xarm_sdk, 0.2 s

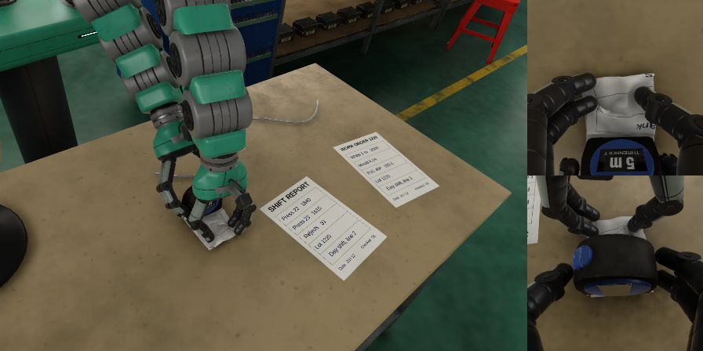R 742 -22 32, 75 -14 -64, -18 -98 1, 75, tips 0 -48 146, 12 44 147, -12 44 147. L 812 -34 18, 18 -3 -98, -29 -96 -3, 34, tips 0 26 146, 12 -25 147, -12 -24 146. Camera 1099 -372 602, -39 60 -70, 74 66 14
right.set_servo_cartesian([742.5, -21.9, 32.4, 179.2, -50.0, -9.8])
right.set_gripper_position(503)
right.move_thumb(0.0, -47.9, 145.6)
right.move_index(11.5, 43.7, 146.6)
right.move_middle(-11.5, 43.8, 146.6)
left.set_servo_cartesian([811.9, -33.8, 18.2, -178.5, -10.2, -17.1])
left.set_gripper_position(227)
left.move_thumb(0.0, 26.1, 145.7)
left.move_index(11.5, -25.1, 146.7)
left.move_middle(-11.5, -24.1, 146.2)

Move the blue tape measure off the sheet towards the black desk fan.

right.set_servo_cartesian([742.6, -21.8, 32.2, 179.2, -50.0, -9.8])
right.set_gripper_position(458)
right.move_thumb(0.0, -44.4, 145.6)
right.move_index(11.5, 38.8, 146.6)
right.move_middle(-11.5, 41.9, 146.6)
left.set_servo_cartesian([811.2, -34.1, 11.2, -178.7, -10.2, -17.0])
left.set_gripper_position(249)
left.move_thumb(0.0, 27.2, 146.2)
left.move_index(11.5, -25.3, 146.8)
left.move_middle(-11.5, -28.4, 148.2)
